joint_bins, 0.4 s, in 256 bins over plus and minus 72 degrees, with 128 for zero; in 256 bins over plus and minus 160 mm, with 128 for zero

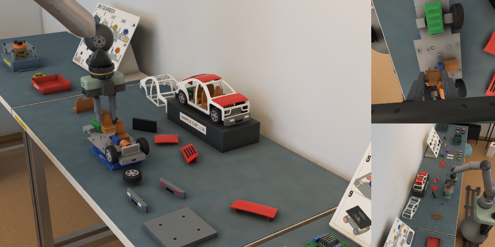R joints 6 16 -14 120 5 44 -109, 440 -136 133, 2 -1 -100, 100 -7 2, 29. Torso joints 525. Base. Camera -83 -1351 671, 50 77 -39, 84 -54 0

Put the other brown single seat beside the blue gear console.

129 130 130 131 129 123 123 0 128 128 128 128
